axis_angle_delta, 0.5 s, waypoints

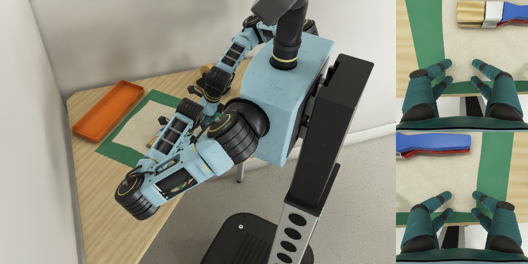R 325 -87 876, 23 0 -97, 0 -100 0, 36, tips 19 -26 131, 19 26 131, -19 26 131, -19 -26 131. L 328 88 877, 24 0 -97, -1 -100 0, 35, tips 19 26 131, 19 -26 131, -19 -26 131, -19 25 131. Base. Camera -164 804 1884, 34 -60 -72, -87 -50 0

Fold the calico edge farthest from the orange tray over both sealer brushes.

right position: 0.1 0.4 -1.8; gripper: 3.6; thumb: 0.0 0.1 0.0; index: 0.0 0.0 0.0; middle: 0.0 0.0 0.0; ring: 0.0 0.0 0.0
left position: -0.5 0.0 -1.8; rotation: 0.51 0.48 -0.71 0.2; gripper: 3.6; thumb: 0.0 0.0 0.1; index: 0.0 0.0 0.0; middle: 0.0 0.0 0.0; ring: 0.0 0.0 0.0
base: 0.0 0.0 0.0
